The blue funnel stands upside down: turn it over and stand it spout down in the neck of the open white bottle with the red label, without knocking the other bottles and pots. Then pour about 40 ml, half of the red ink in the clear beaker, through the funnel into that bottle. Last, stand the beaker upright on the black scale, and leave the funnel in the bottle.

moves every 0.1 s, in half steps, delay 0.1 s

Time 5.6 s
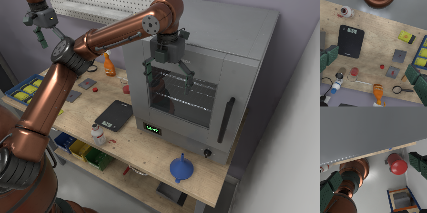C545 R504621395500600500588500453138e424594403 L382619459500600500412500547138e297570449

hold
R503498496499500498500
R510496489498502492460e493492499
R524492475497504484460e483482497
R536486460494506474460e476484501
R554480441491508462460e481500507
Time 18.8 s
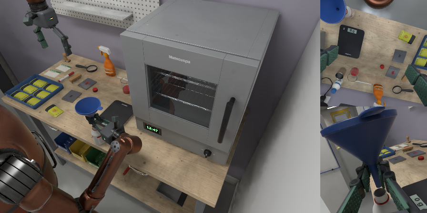C545 R412687421422500562562500578016e409732326 L382619459500600500412500547138e297570449

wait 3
R499500498
hold
hold
R499504498
R499508498
R499516498
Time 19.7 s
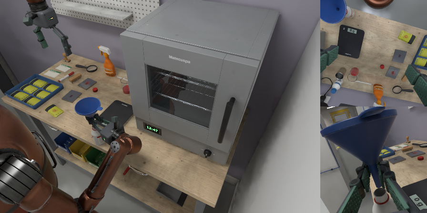C545 R412688421422499562562500578016e408733325 L382619459500600500412500547138e297570449

R499524498
R499532498
R499536498499500498500
R499536498
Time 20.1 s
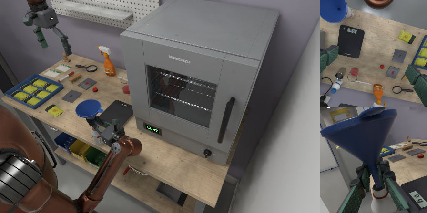C545 R412692421422499562562500578016e406733324 L382619459500600500412500547138e297570449

R499534498e487502495
R500528500
R500518500500500500514
R498510501500500500507
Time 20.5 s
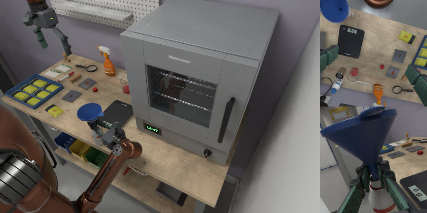C545 R412697421422500562562500578018e404733323 L382619459500600500412500547138e297570449

hold
hold
R499500498500500500508
hold
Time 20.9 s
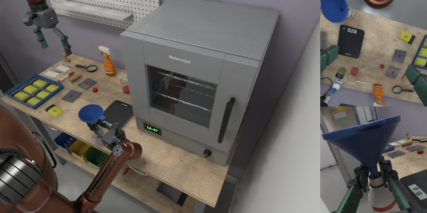C545 R412698421422500562562500578023e404733323 L382619459500600500412500547138e297570449

hold
R500498500
R500498500500500500509
hold
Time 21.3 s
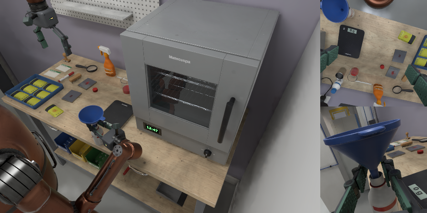C545 R412698421422500562562500578035e404733323 L382619459500600500412500547138e297570449

hold
hold
R500500500500500500509
hold
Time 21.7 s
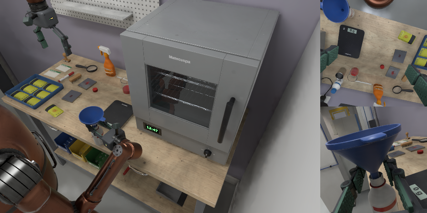C545 R412698421422500562562500578044e404733323 L382619459500600500412500547138e297570449

hold
hold
R499498498500500500511
hold
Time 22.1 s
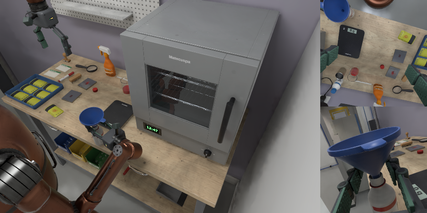C545 R412698421422500562562500578054e404733323 L382619459500600500412500547138e297570449

hold
R500500500
R500500500500500500513
hold
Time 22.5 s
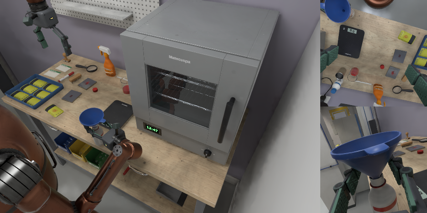C545 R412697421422500562562500578065e404733322 L382619459500600500412500547138e297570449

hold
hold
R500500500500500500512
hold
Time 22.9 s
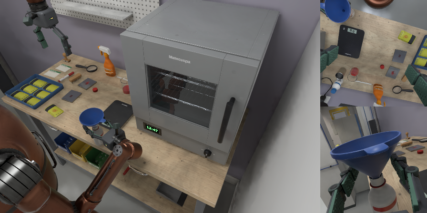C545 R412697421422500562562500578078e404733323 L382619459500600500412500547138e297570449

hold
hold
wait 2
R506500495 L502506504499496498500
R514500487 L504514509496490495466
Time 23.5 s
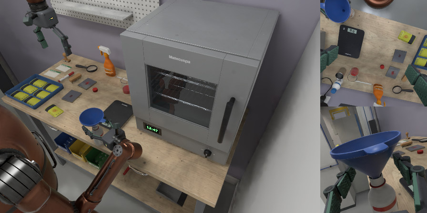C545 R412698421422500562562500578086e404733323 L382619459500600500412500547138e297570449

R530500475 L509528518491480491500
R543500466e543496466 L514540529488472488500
R560498454e565490446 L519558540481460483500
R572498446 L524570550476452478500
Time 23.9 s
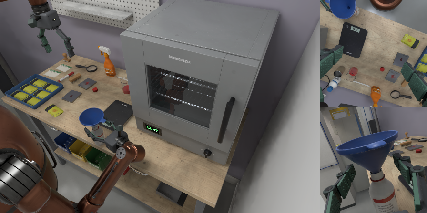C545 R418697416422500562562500578086e410733318 L384624462506600494406508534116e296574452

R577500439 L528580558474444475500
R579500438e563482446 L529586561474440473500
R572500443e564478440 L531588565474438473500
R564500449e559478447 L531590565472438474500
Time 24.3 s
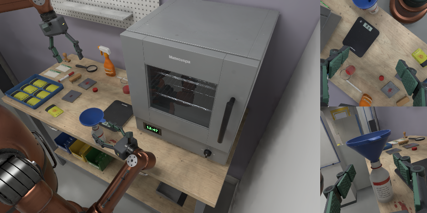C545 R430698406422500562562500578086e420730309 L389638472523596484403524500104e290584460

R548500461 L533590564472438474500
R534500473 L533588564471438472500e459564531
L533588564473438471500
L532586567473436471500
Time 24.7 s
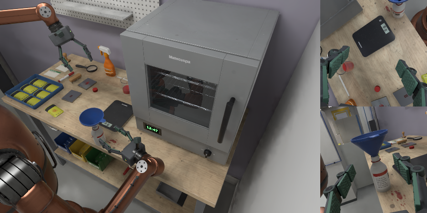C545 R437698401422500562562500578086e426728304 L395652482543588481413534463104e284594465

L533588564472436474500
L534586566472436474500
L536586565472436474500
L536586565474436473500
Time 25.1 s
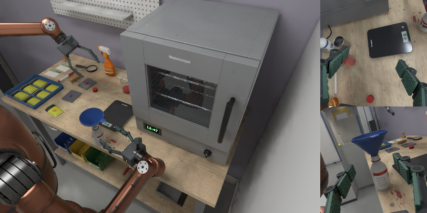C545 R437698401422500562562500578086e426728304 L400667493561578486438536431104e280606469

L537588562474436473500e488566517
L537588562474436473500e494562514
L538586560474436473500e500562513
L539584559474436475500
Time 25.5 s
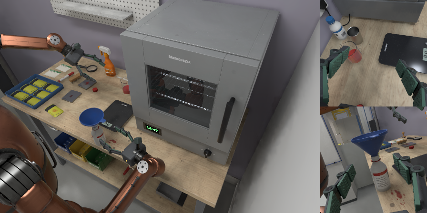C545 R437698401422500562562500578086e426728304 L406681503574567499471530409104e279616472

L540582556474436473500
L541580553474438473500
L543578548474438473500
L544572545474440475500
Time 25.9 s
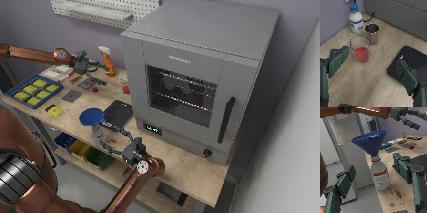C545 R437698401422500562562500578086e426727304 L414696513581556518513514402104e282627473

L542562537478446477500
L538552528482456480500
L529536519489468486500
L521524512493476490500
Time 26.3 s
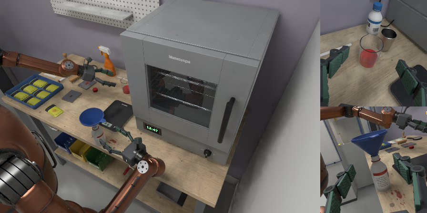C545 R437698401422500562562500578086e426727304 L419703517580551531535502406104e289634474

L512512506
hold
L502500499499498498500
hold
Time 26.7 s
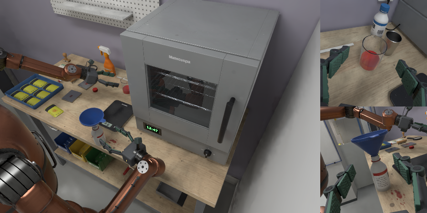C545 R437698400422500562562500578086e426727304 L421705518579550535540500409104e291635474

hold
hold
L505506502
L513512505
L526526512
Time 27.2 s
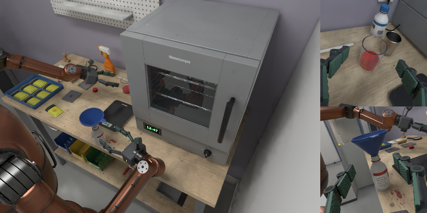C545 R437698400422500562562500578086e425727304 L421705518580549535540499409104e292636474

L537536518500500500490
L548550521
L554556525
L554558525
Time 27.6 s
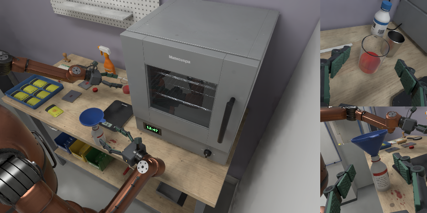C545 R437698401422500562562500578086e425727304 L427711521580550534540499408094e299646473

L552554524
L543548521
L536540516
L526530512
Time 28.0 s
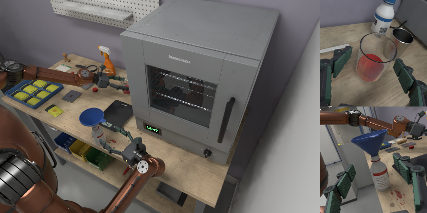C545 R437698401422500562562500578086e426727304 L436721525580550534540499408094e308657470

L520520508
hold
hold
hold
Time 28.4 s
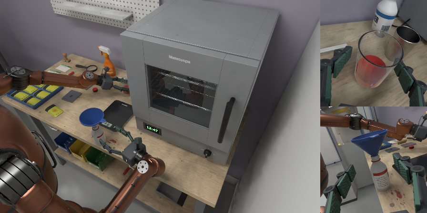C545 R437698401422500562562500578086e426727304 L439723527580550535540499408094e311661468

hold
L500500500500500500460
L500500500500500500460
L500500500500500500460
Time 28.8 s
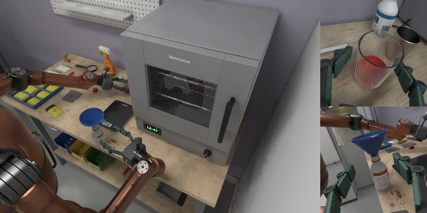C545 R437698401422500562562500578086e426727304 L439723527580550535540499409087e311661468

L499500498500500500460
L499500498500500500460
L499500498500500500460
L498500501500500500490
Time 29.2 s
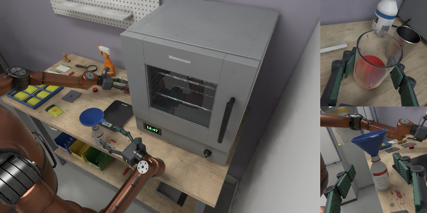C545 R437698400422500562562500578086e425727304 L439723526580550535540499408066e311662468

L500500500500500500490
L500500500500500500490
hold
L500498500
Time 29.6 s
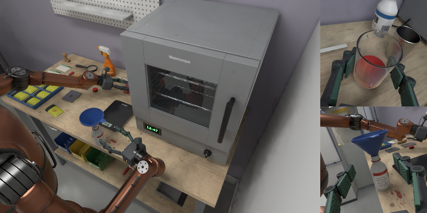C545 R437698400422500562562500578086e425727304 L439723526580550535540499408066e311662468

L500494500
L498490501
L497480499
L496470497500502500500
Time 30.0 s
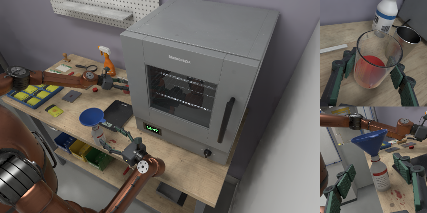C545 R437698401422500562562500578086e426728304 L439723526580550535540499409066e311660468

L494460487500506500500
L485454478500510500500
L477448462500516500500
L466446448500522500500
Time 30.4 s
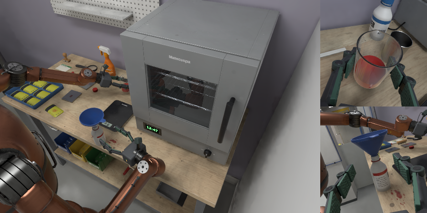C545 R437698401422500562562500578086e426727304 L437716524581550531537499407066e307654471

L455450430500530500500
L447454417500536500500
L439458405500540500500
L435462398500544500500
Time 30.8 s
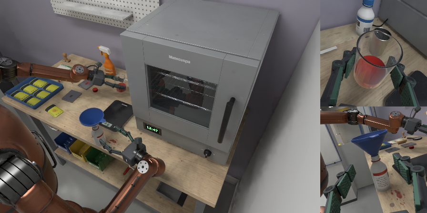C545 R437698401422500562562500578086e426727304 L429709511585550517520500402066e294649473

L431464393500546500500
L430464392499546498500e414496497
L429464390497546499500e420494494
L429464390497544499500e428494493
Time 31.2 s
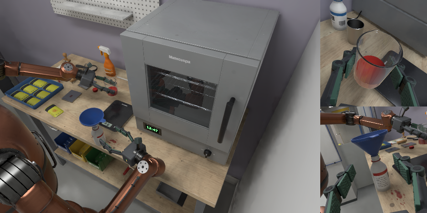C545 R437698401422500562562500578086e426728304 L418703494587550496496500400066e279648473

L429466390500544500500e431494491
L427470391500544500500e438492490
L428470392500546500500e444490489
L428470392497546499500e451486490
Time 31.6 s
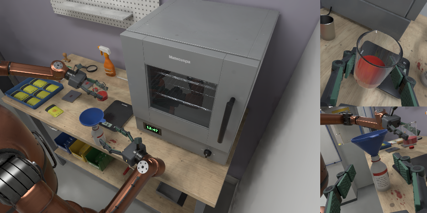C545 R437698401422500562562500578086e426728304 L407698477583550476473500404066e268646471

L430468392497546499500e457488489
L431468389497544499500e460484490
L433468388500544500500
L434470390500544500500
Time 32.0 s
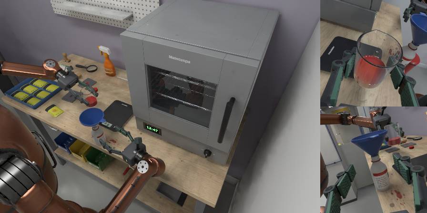C545 R437698401422500562562500578086e426728304 L394693457574550455448500414066e261644470

L443470396502542504500
L451470404502538508500
L466468416505532515500
L479468428510526520500
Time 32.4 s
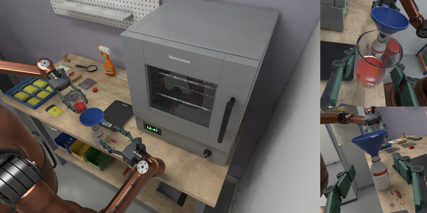C545 R437698401422500562562500578086e426728304 L387689444563553443434499425066e260639469

L493464444515518526500
L503460456517514532500e561404511
L514454469522508536500
L521450479524504540500
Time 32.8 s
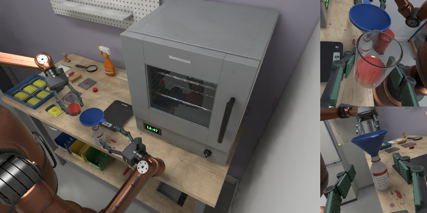C545 R437698401422500562562500578086e426728304 L387683436548567443428494431066e268626471

L525446483526500541500
L525444483526500541500
L524448484525500539500
L522454485524500535500
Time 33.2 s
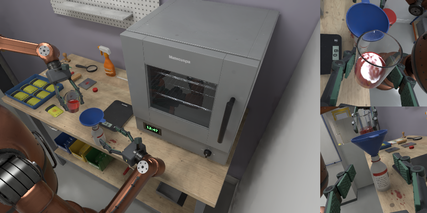C545 R437698401422500562562500578086e426728304 L391674433531583454430487430066e284608470

L519464489521500530500
L515474490516500524500
L510482493512500516500
L506488495507500510500
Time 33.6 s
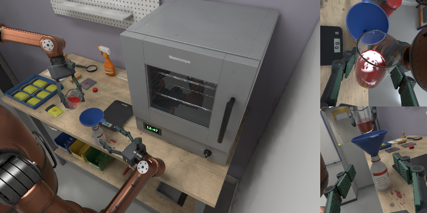C545 R437698400422500562562500578086e426728304 L393669431518591462432484429066e296598467

L503492496505500506500
hold
hold
L500500500
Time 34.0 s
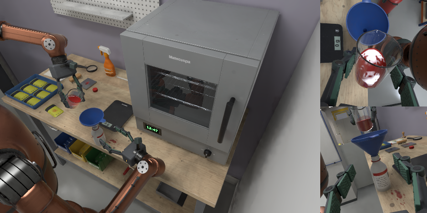C545 R437698401422500562562500578086e426728304 L394669431515592465432484428066e298597466

hold
hold
hold
hold
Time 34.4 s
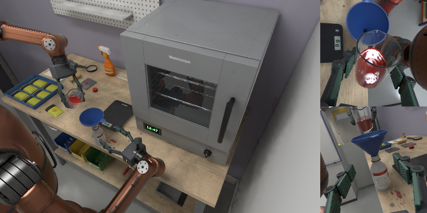C545 R437698401422500562562500578086e426728304 L394669431515592464432484428066e298597466

hold
hold
hold
hold
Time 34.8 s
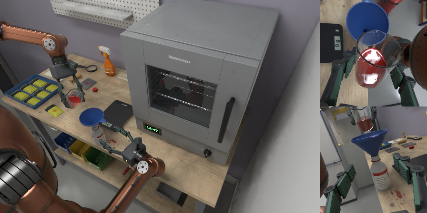C545 R437698401422500562562500578086e426728304 L394669431515592464432484428066e298597466

hold
hold
hold
hold
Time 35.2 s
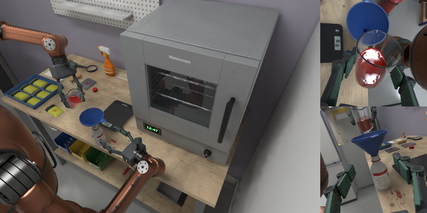C545 R437698401422500562562500578086e426728304 L394669431515592464432484428066e298597466

hold
hold
hold
hold
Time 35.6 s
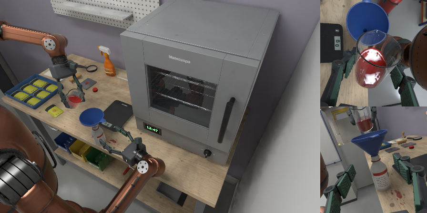C545 R437698401422500562562500578086e426728304 L394669431515592464432484428066e298597466

hold
hold
hold
hold
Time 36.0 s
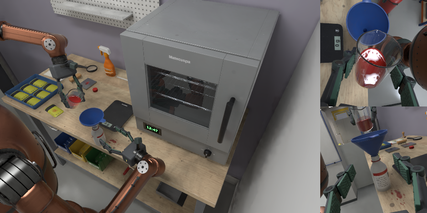C545 R437698401422500562562500578086e426728304 L394669431515592464432484428066e298597466

hold
hold
hold
hold
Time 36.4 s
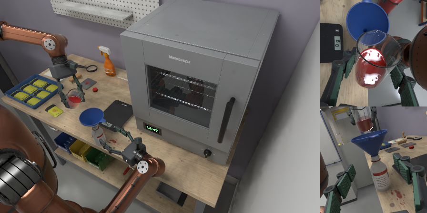C545 R437698401422500562562500578086e426728304 L394669431515592464432484428066e298597466

hold
hold
hold
hold
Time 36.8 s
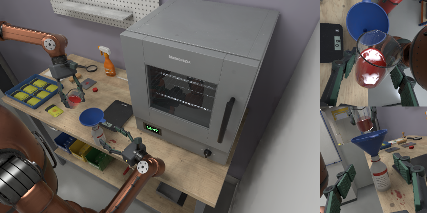C545 R437698401422500562562500578086e426728304 L394669431515592464432484428066e298597466

hold
hold
hold
hold
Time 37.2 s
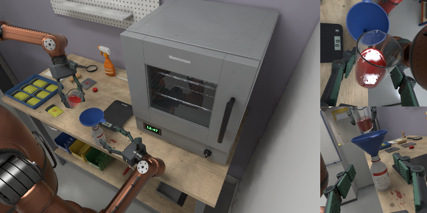C545 R437698401422500562562500578086e426728304 L394669431515592464432484428066e298597466

hold
hold
hold
hold
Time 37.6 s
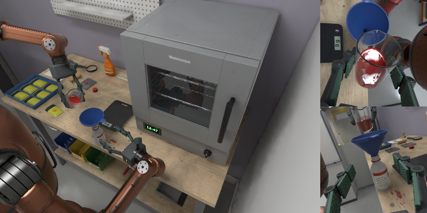C545 R437698401422500562562500578086e426728304 L394669431515592464432484428066e298597466

hold
hold
hold
hold
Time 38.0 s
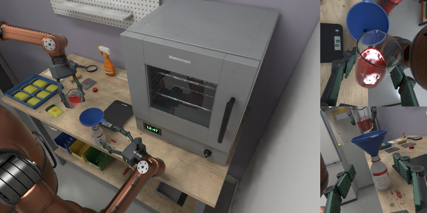C545 R437698401422500562562500578086e426728304 L394669431515592464432484428066e298597466

hold
hold
hold
hold
